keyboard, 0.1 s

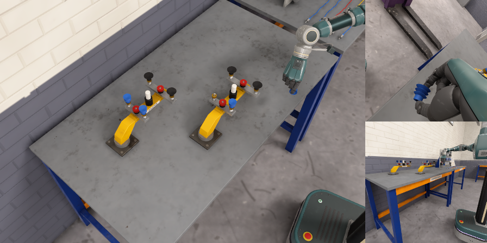R 441 1172 998, 0 100 0, -39 0 -92, 12, tips 16 28 124, 16 66 125, 7 45 63, -10 43 56, -22 41 51. Base. Camera 2155, -1 82 58, 100 2 0

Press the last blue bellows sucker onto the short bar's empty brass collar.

> a3 f3 w21 x12
